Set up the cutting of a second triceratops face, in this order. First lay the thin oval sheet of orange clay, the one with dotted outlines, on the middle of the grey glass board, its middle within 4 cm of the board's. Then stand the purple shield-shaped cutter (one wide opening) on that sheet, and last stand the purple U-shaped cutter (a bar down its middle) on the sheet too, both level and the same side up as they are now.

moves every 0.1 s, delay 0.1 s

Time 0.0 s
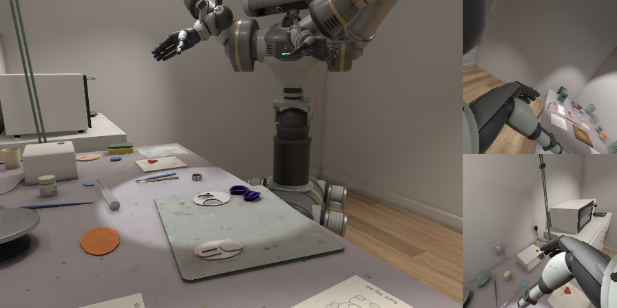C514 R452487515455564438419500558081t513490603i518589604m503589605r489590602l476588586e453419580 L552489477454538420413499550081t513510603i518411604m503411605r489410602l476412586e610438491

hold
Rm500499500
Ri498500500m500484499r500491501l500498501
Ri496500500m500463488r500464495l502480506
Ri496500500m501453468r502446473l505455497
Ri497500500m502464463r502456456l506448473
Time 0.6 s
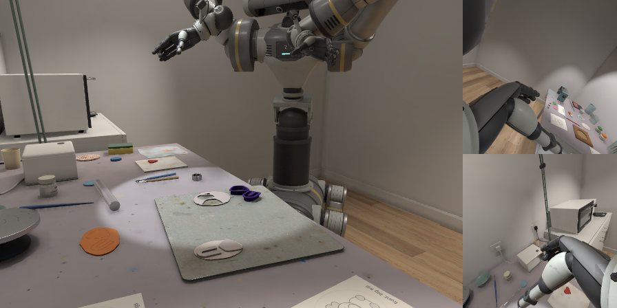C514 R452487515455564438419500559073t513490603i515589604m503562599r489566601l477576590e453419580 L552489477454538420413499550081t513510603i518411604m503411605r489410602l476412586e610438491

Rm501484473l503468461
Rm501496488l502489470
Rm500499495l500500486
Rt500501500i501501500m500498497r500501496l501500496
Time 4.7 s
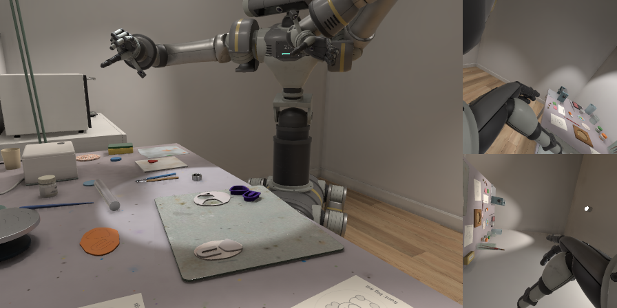C514 R421492475458540419551437442081t513489603i521615588m503560605r491534556l482533551e428489602 L552489476454538420413499550081t513510603i518411604m503411605r489410602l476412586e610437491

R496524451495522453500e504523446
R505530452500521457500e507514444
R513529453503520463500e510505443
R520527458505519468500e513498444
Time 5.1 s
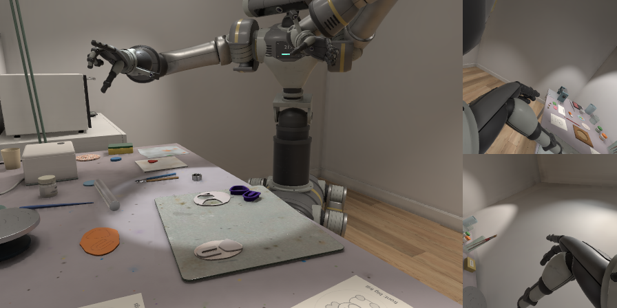C514 R421503457466560428492422438081t513489603i521615588m503560605r491534556l482533551e429495584 L552489476454538420413499550081t513510603i518411604m503411605r489410602l476412586e610437491

R525523464507518473500e515492447
R527518470509517478500e516487450
R528514476510517482500e517482454
R527508482510517487500e518479458
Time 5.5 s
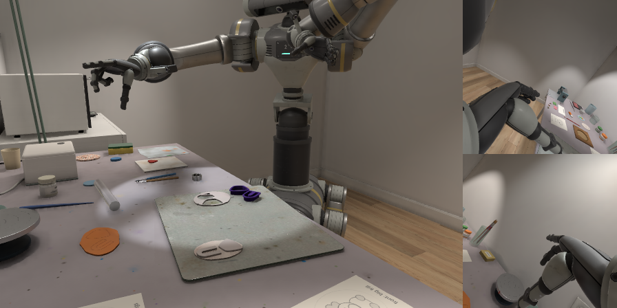C514 R434513441476580445445443439081t513489603i521615588m503560605r491534556l482533551e437491557 L552489476454538420413499550081t513510603i518411604m503411605r489410602l476412586e610437491

R524503488509516491500e519477464
R521499493508515494500e519477469
R517496496507514496500e518478474
R514495498506513498500e517480478
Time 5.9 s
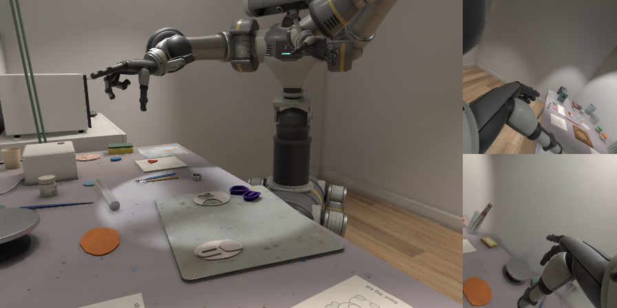C514 R443514438475588460427456448081t513489603i521615588m503560605r491534556l482533551e445481543 L552489477454538420413499550081t513510603i518411604m503411605r489410602l476412586e610437491

R511493500505511499500e515482482
R509492501504509500500e512484486
R507493502503507500500e510487490
R504496501502505500500e507492493
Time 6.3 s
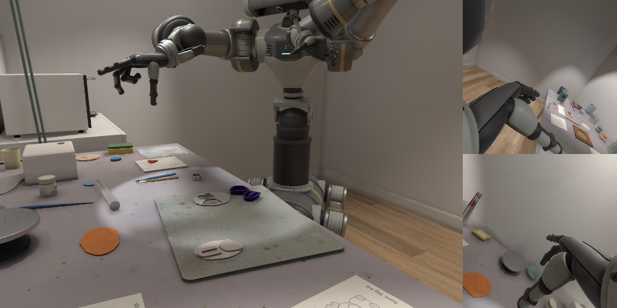C514 R447511439471591470420459456081t513489603i521615588m503560605r491534556l482533551e450475537 L552489477454538420413499550081t513510603i518411604m503411605r489410602l476412586e610437491

R502496501501503500500e504495496
hold
hold
hold
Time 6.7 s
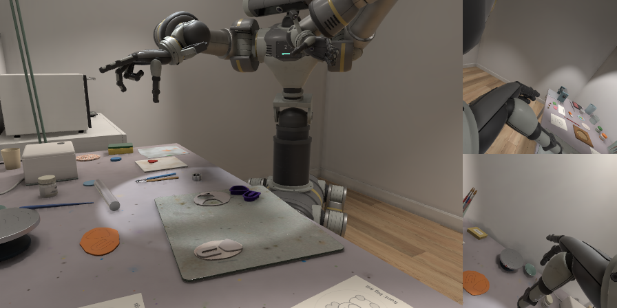C514 R447510439470591471418460458081t513489603i521615588m503560605r491534556l482533551e451473536 L552489476454538420413499550081t513510603i518411604m503411605r489410602l476412586e610437491

R500500498 L507500494500497500500e505495503
R499501495 L515500487500494500500e509488508
R497502492501500501500 L523500482500491500500e511483512
R496502489 L529500479500489500500e517486511
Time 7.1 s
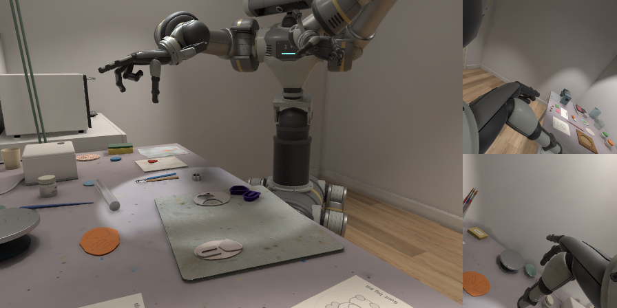C514 R447510437469591472419460458081t513489603i521615588m503560605r491534556l482533551e452474535 L558489472460538417410499543081t513510603i518411604m503411605r489410602l476412586e613433494

R495503485500500500500 L534499477500488500500
R495503481 L539499476500486500500
R494503480 L543500477500485500500
R493502479 L545500478500485500500e535513505
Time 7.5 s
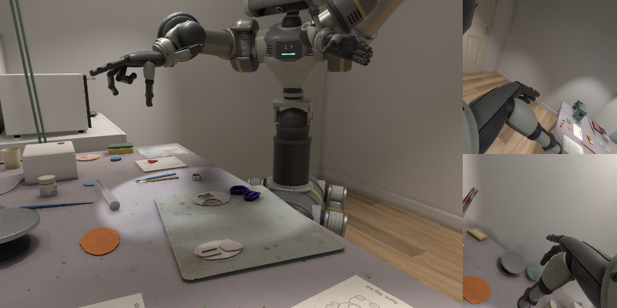C514 R444512430469591472419460458081t513489603i521615588m503560605r491534556l482533551e458476530 L574489462477538410403499524081t513510603i518411604m503411605r489410602l476412586e625434497

R493503480 L546500480500486500500
R495503481 L546500482500486500500
R495503484 L544500486500487500500
R495502486 L539499489500488500500
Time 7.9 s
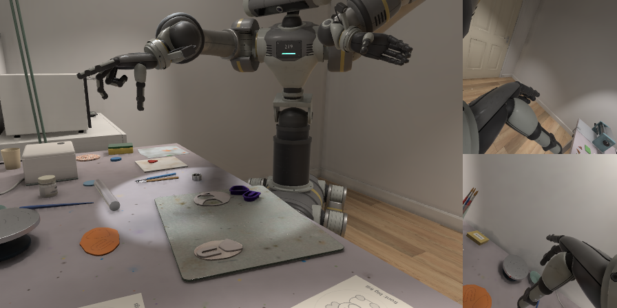C514 R442513422469591472419460458081t513489603i521615588m503560605r491534556l482533551e464477525 L592489454493538408400499507081t513510603i518411604m503411605r489410602l476412586e637438499

R497501490 L533499493500490500500
R499501494 L526500495500492500500e520514506
L515500497e514512503
R499500499 L506500499e504506501
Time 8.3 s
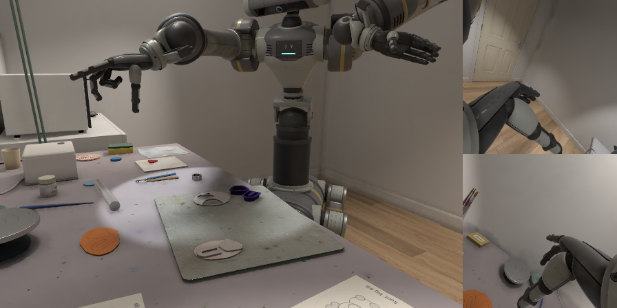C514 R441513419469591472419460458081t513489603i521615588m503560605r491534556l482533551e471479521 L606489451506539408400498493081t513510603i518411604m503411605r489410602l476412586e648443503

Le500502500
hold
R500502500 L500502500
R500512499501500500500e495506498 L499509498501500499500e498507495
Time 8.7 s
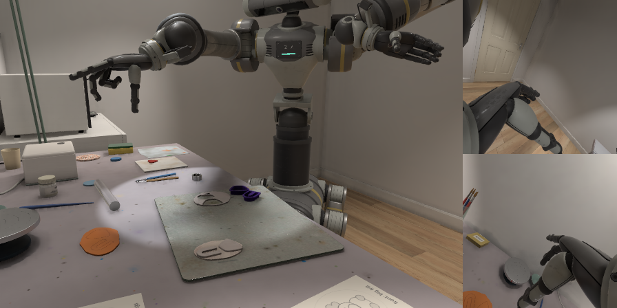C514 R441513419469591472419459458081t513489603i521615588m503560605r491534556l482533551e471479521 L606489451506538408400498493081t513510603i518411604m503411605r489410602l476412586e649444503

R499525498502500499500e485515495 L498519497e497514489
R499533497e475523494 L498527496502500499500e496517487
R498531497501500500500e471524495 L499528497e495513488
R500521500e471522496 L500523501e494510490
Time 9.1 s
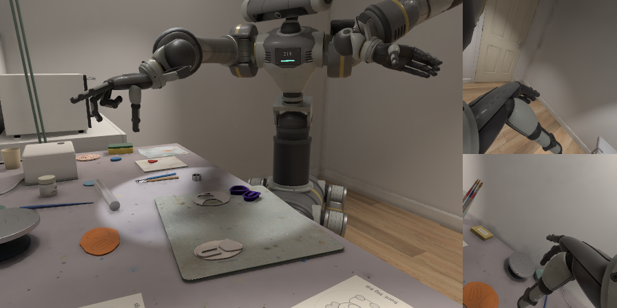C514 R440527418470592474418461457081t513489603i521615588m503560605r491534556l482533551e463487519 L605500450506541409400500493081t513510603i518411604m503411605r489410602l476412586e647450498

R501511503499500500500e472518498 L500523500500499500500e496515488
R501502502498500500500e475511499 L499521496502499500500e498519488
R500494501498500501500 L499512496
R500492501
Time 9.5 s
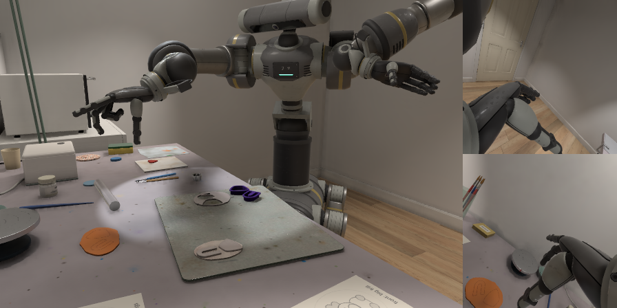C514 R441530418470591472419460458081t513489603i521615588m503560605r491534556l482533551e454493518 L605508449507542410400500492081t513510603i518411604m503411605r489410602l476412586e646455494

hold
hold
hold
R500504499 L500503498
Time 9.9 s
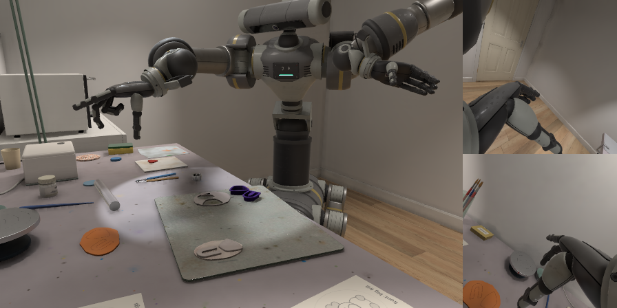C514 R440528418469591472419460458081t513489603i521615588m503560605r491534556l482533551e453492518 L605508449507542410400500492081t513510603i518411604m503411605r489410602l476412586e645456494

R500504501 L500505499
R500507501e496507498 L499511498502500499500e498509494
R500507499e495507498 L498512497
R500501499
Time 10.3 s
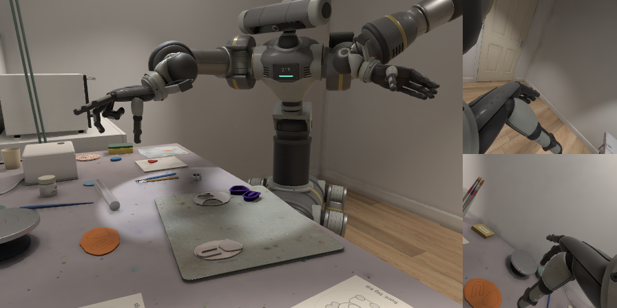C514 R441531418469591472419460458081t513489603i521615588m503560605r491534556l482533551e452494518 L604512448507544410400501492081t513510603i518411604m503411605r489410602l476412586e645459492

hold
hold
L500502499
R499504498
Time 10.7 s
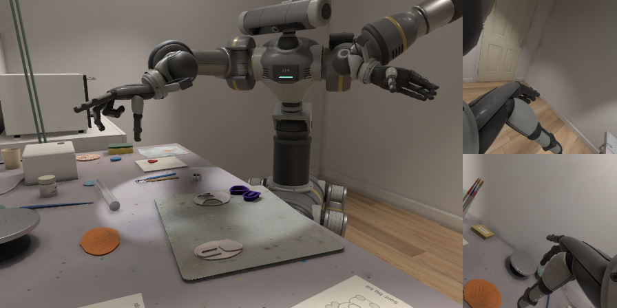C514 R441529419469591472419459458081t513489603i521615588m503560605r491534556l482533551e452494518 L604511448507544410400501492081t513510603i518411604m503411605r489410602l476412586e645458492

L501504494502500501500
L502508488504500501500e505512497
L502518477507500500500e508524493
L502526467510501501500e508532491
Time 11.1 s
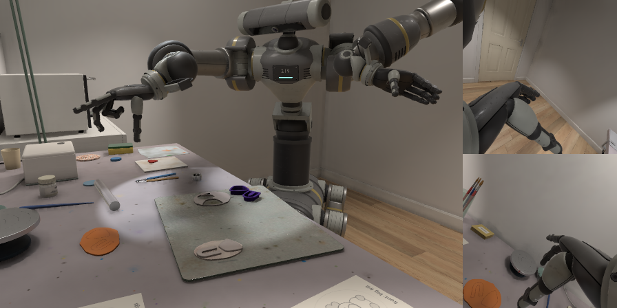C514 R441529419469591472419459458081t513489603i521615588m503560605r491534556l482533551e452494518 L605515443507549413400501492081t513510603i518411604m503411605r489410602l476412586e646463490

L504529461512501501500e507534491
L505530459513500501500e503533490
L504530460512500501500e496525489
L503529463511500501500
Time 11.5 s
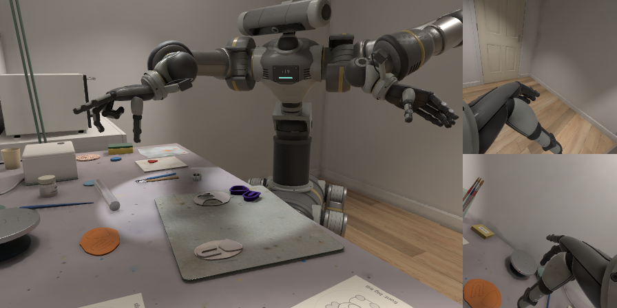C514 R441529419469591472419459458081t513489603i521615588m503560605r491534556l482533551e451494518 L606527428507562422400501492081t513510603i518411604m503411605r489410602l476412586e648474487

L502522471509501501500
L502515479507501501500
L501509488
hold
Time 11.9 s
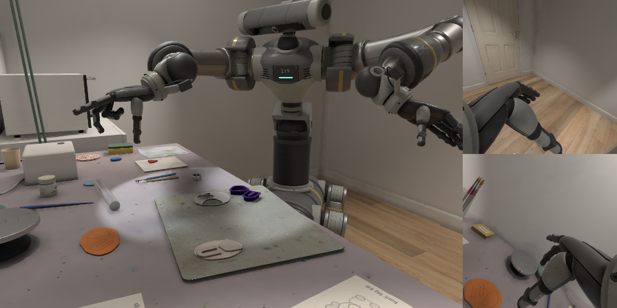C514 R441529419469591472419459458081t513489603i521615588m503560605r491534556l482533551e452494518 L608536417505571430400501493081t513510603i518411604m503410605r489410602l476412586e644478483

L500501500501500500500
hold
L500500500500500500500
hold
R500503500 L500502500
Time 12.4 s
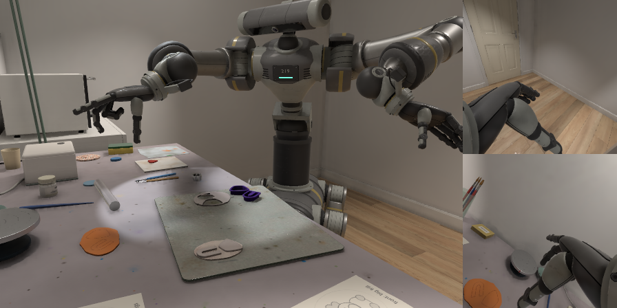C514 R440529419469591472419459458081t513489603i521615588m503560605r491534556l482533551e452494518 L607536417505572430400501493081t513510603i518411604m503410605r489410602l476412586e644479483

R500504500 L500503500
Re498503499 Le500502499
R500500500
R500499500 L500499500
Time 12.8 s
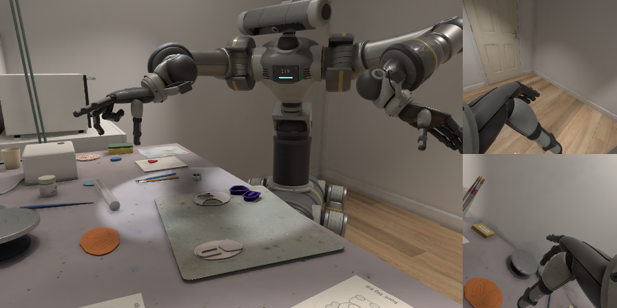C514 R441530419469591472419459458081t513489603i521615588m503560605r491534556l482533551e451495518 L607537417505572430400501493081t513510603i518411604m503410605r489410602l476412586e644479482

hold
hold
hold
R500506499500500497500i493479514m501478477r500500499l500500499
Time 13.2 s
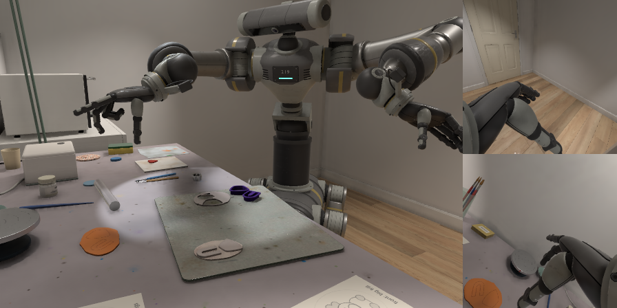C514 R441530419469591472419459458081t513489603i521615588m503560605r491534556l482533551e451495518 L607537417505572430400501493081t513510603i518411604m503410605r489410602l476412586e644479483

R501509499499499495500i492474516m502476459
R502515498499498493500m502483463
R502520497499497490500m501498482
R502525496499497488500m500500494
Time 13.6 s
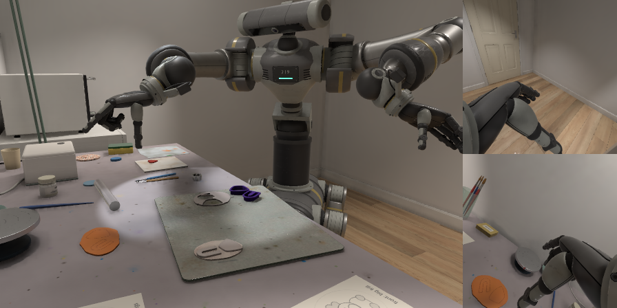C514 R442535418477593470417466457062t513489603i513591603m505537566r491534556l482533550e450498519 L607537417505572430400501493081t513510603i518411604m503410605r489410602l476412586e644479483

R502527496498497486500m500500497
R503529497498496485500e496513504
R503530497498496485500e496512504
R502530496498496485500
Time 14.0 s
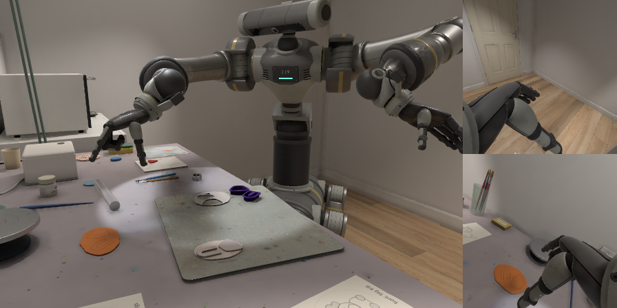C514 R443546416498595467414482453061t513489603i513589604m505537562r491534556l482533550e449504520 L607537417505572430400501493081t513510603i518411604m503410605r489410602l476412586e644479482

R501530496498496485500
R501529496498496486500
R501529496498497486500
R501525496498497486500
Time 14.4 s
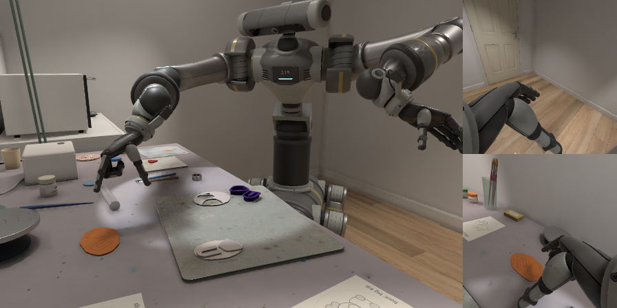C514 R445559414520592465414499448061t513489603i513589604m505537562r491534556l482533550e450511521 L607537417505572430400501493081t513510603i518411604m503410605r489410602l476412586e644479483

R500520497499497487500
R500516498499497490500
R500516498499498494500 L500500500
R500518497499499497500
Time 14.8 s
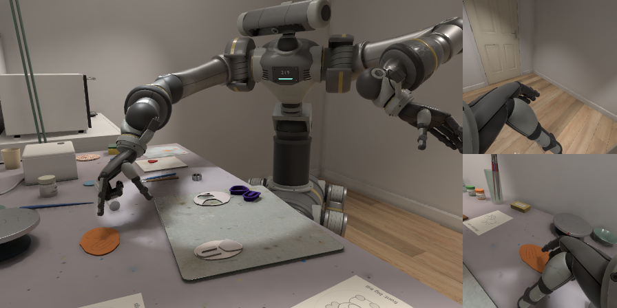C514 R445566413536587465417512445061t513489603i513589604m505537562r491534556l482533550e452515521 L607537417505572430400501493081t513510603i518411604m503410605r489410602l476412586e644479482

R500520496
R500519496
R499515497
R499511498
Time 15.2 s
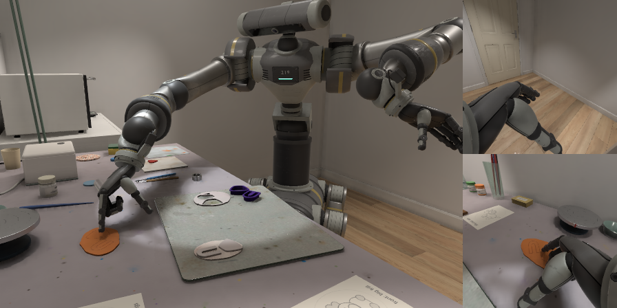C514 R445575412538585464418514444061t513489603i513589604m505537562r491534556l482533550e457520518 L607537417505572430400501493081t513510603i518411604m503410605r489410602l476412586e644479482

R499507498
R500505499
hold
hold
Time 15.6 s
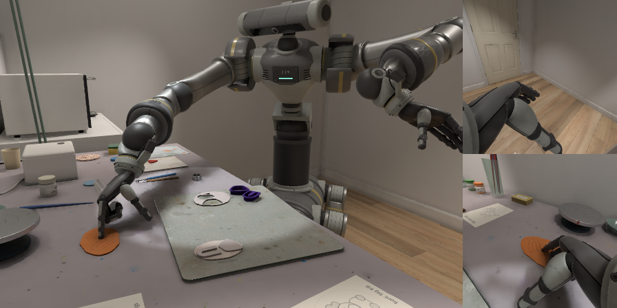C514 R445577411538585464418513444061t513489603i513588604m505537562r491534556l482533550e459520517 L608537417505572430400501493081t513510603i518411604m503410605r489410602l476412586e644479482

Ri499501500
hold
R502504503503500500500
R503503507504500500500i500502499
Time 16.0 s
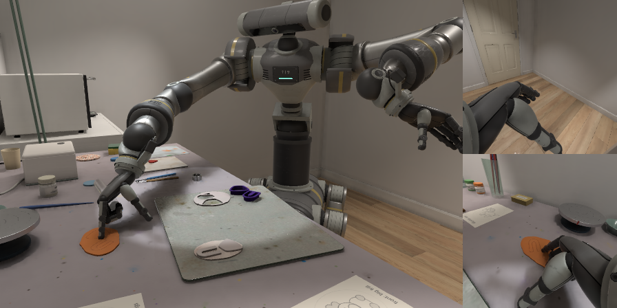C514 R445577411537585464418512444061t513489603i513588604m505537562r491534556l482533550e459520517 L608537417505572430400501493081t513510603i518411604m503410605r489410602l476412586e644479482

R505503512505501501500i499501499e487495508
R506503516506501502500
R508502519507501503500i496498500
R509502522508502503500
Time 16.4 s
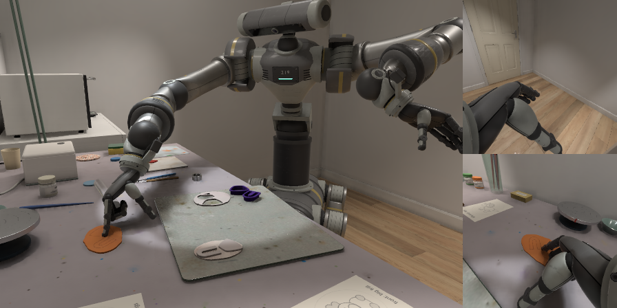C514 R447577416534589469417513446062t513489603i515591603m505537562r491534556l482533550e453518521 L607537417505572430400501493081t513510603i518411604m503410605r489410602l476412586e644479482

R510502523508502504500i496498500
R509502524508502504500i496498500
R510502523509502504500i496498500
R509502522509502503500i496498500
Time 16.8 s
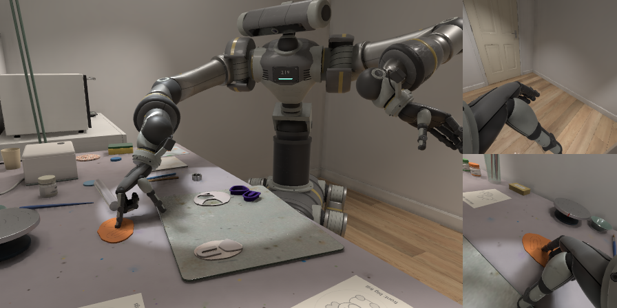C514 R451577425528593477415513449061t513489603i513589604m505537562r491534556l482533550e448517525 L607537417505572430400501493081t513510603i518411604m503410605r489410602l476412586e644479482

R509503520508501503500e494494505
R507503518507501503500
R506503515506502502500
R504502511
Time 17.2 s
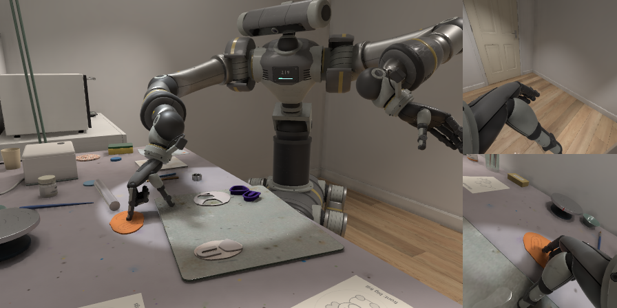C514 R454577432522596485413513452061t513489603i512589604m505537562r491534556l482533550e446515527 L607537417505572430400501493081t513510603i518411604m503410605r489410602l476412586e644479482

R502498507503501500500i498499500
R500492503
R497485499i499500500
R493480495500500501500i501503499
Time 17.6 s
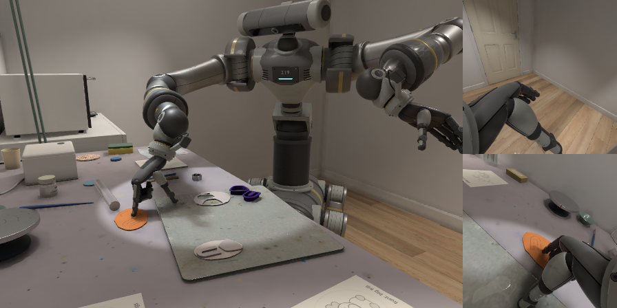C514 R455574435522597488413514453059t513489603i510585605m505537562r491534556l482533550e445513527 L607537417505572430400501493081t513510603i518411604m503410605r489410602l476412586e644479482

R489484492501501505500i502503499
R486491490502502509500
R483496487502502511500
R481496486501502511500i501504499
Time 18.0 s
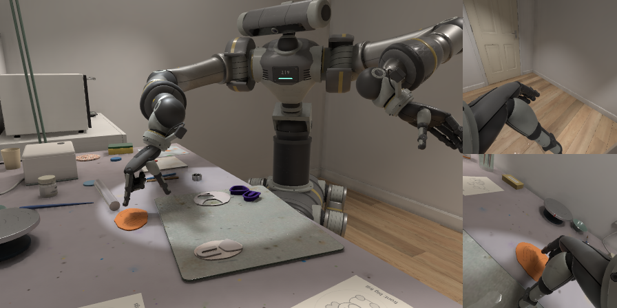C514 R449569431513599489411507455059t513489603i512585605m505537562r491534556l482533550e448511523 L607537417505572430400501493081t513510603i518411604m503410605r489410602l476412586e644479482

R483496487501502509500
R486497490501501508500
R489499492500501506500
R491499494500501505500e507496493
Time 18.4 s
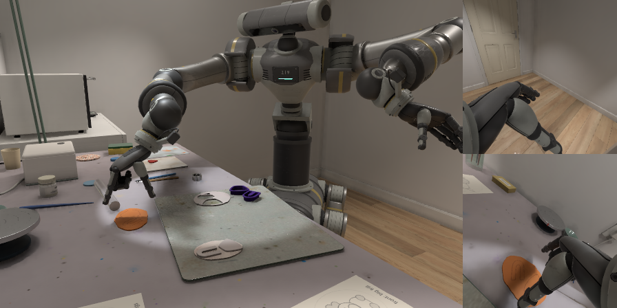C514 R442567426500600490410496456061t513489603i513589604m505537562r491534556l482533550e452510518 L607537417505572430400501493081t513510603i518411604m503410605r489410602l476412586e644479482

hold
hold
hold
hold
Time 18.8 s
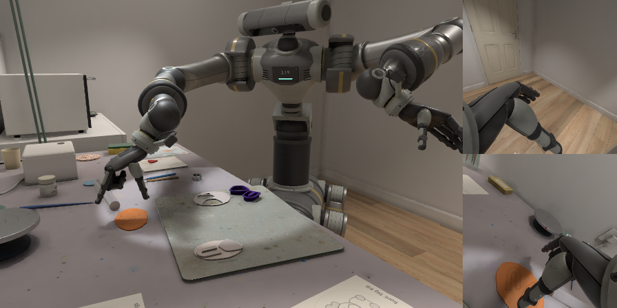C514 R440567425497599490410493457061t513489603i513589604m505537562r491534556l482533550e453509517 L607537417505572430400501493081t513510603i518411604m503410605r489410602l476412586e644479482

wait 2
Ri506509496m500497504
Ri507507497m499502508
Ri506507497m499504509
Ri503507497m499505509
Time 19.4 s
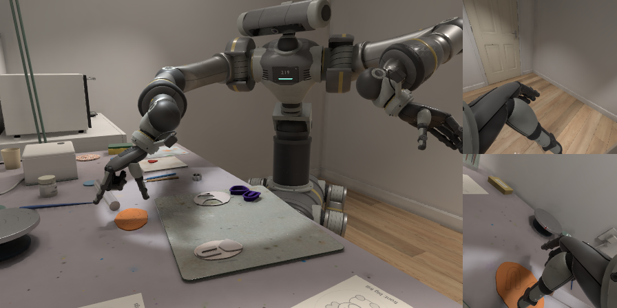C514 R440567425497599490410493457064t513489603i519593602m505538569r491534556l482533550e453509517 L607537417505572430400501493081t513510603i518411604m503410605r489410602l476412586e644479482

Rm500506509
Ri501507496m500506509
Ri500506496m500507508
Ri500506496m500505507
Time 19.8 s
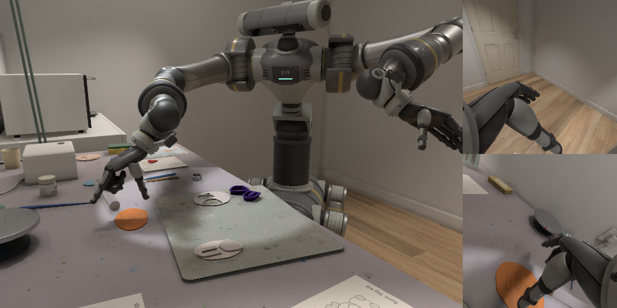C514 R440567425497599490410493457070t513489603i520599600m504545581r491534556l482533550e453509517 L607537417505572430400501493081t513510603i518411604m503410605r489410602l476412586e644479482

Ri500506496m500503506
Ri501506496m500502505
Ri501506496m500501505
Ri501506496m500502505
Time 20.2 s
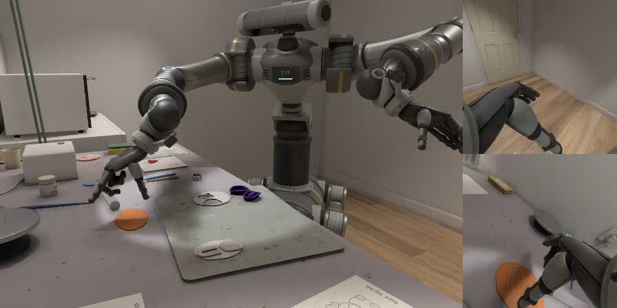C514 R440567425497599490410493457074t513489603i520603597m504548588r491534556l482533550e453509517 L607537417505572430400501493081t513510603i518411604m503410605r489410602l476412586e644479482

R500501500i500506495m500502505
R499503499501500499500i500506495m499502505
R499506497502500498500i500506495m499502504
R499508496503500497500m500502504
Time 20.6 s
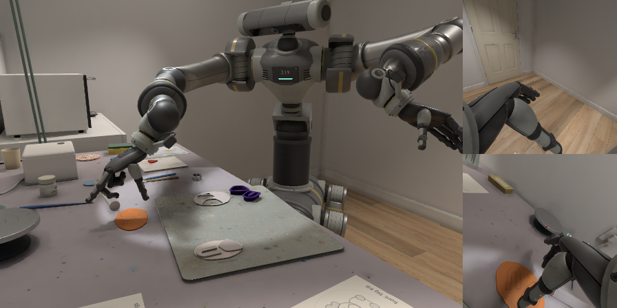C514 R440568425498600492410495457078t513489603i520608594m504551595r491534556l482533550e455510516 L607537417505572430400501493081t513510603i518411604m503410605r489410602l476412586e644479482

R499509497503500497500i501506495m500503504
R498508498502500497500i501506495m500503504
R499508497502499497500i501505495m500503504
R498508497503499497500m500503504
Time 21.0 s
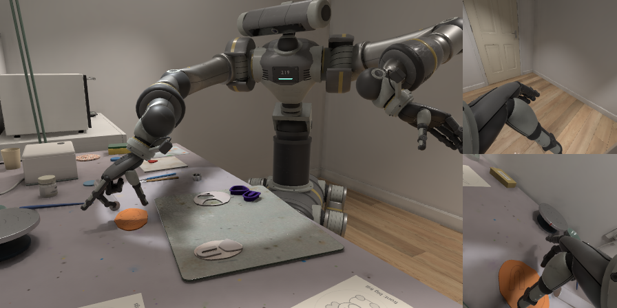C514 R439572423503600496410501457081t513489603i521614588m504554600r491534556l482533550e458511514 L607537417505572430400501493081t513510603i518411604m503410605r489410602l476412586e644479482

R499508498503500497500m500503504
R499509498i500503497m500504504
R499510498501500499500i500503497
R499511499
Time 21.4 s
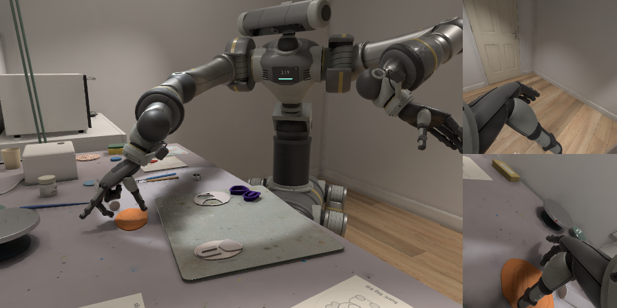C514 R439575423506600499410505457081t513489603i521615588m504559605r491534556l482533550e463513511 L607537417505572430400501493081t513510603i518411604m503410605r489410602l476412586e644479482

R500512499i500501499
R500510500
R501509500m500502501
Rm499504503
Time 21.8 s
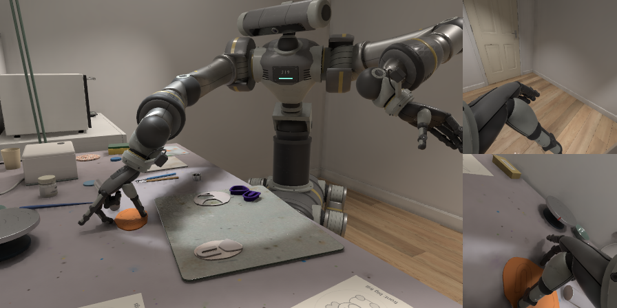C514 R439578422506600498410505457081t513489603i521615587m504558604r491534556l482533550e465515511 L608537417505572430400501493081t513510603i518411604m503410605r489410602l476412586e644479482

R501508500
Rm499504503
hold
Rm500493501
Rm500492501
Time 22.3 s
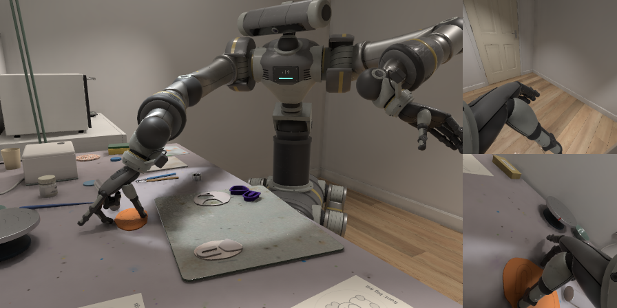C514 R438578422505600498410504456081t513489603i521616587m503557603r491534556l482533550e466515510 L608537417505572430400501493081t513510603i518411604m503410605r489410602l476412586e644480482

hold
Rm500497502
Rm500496501
Rm500496501
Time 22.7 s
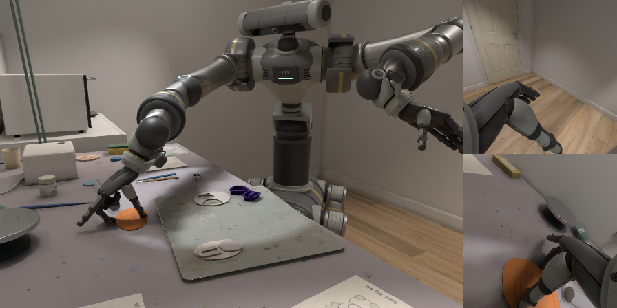C514 R438578422505600499410504457081t513488603i521616587m503550603r491534556l482533550e466515510 L607537417505572430400501493081t513510603i518411604m503410605r489410602l476412586e644480482

Rm500495501
Rm500495501
Rm500495501
Rm500496501
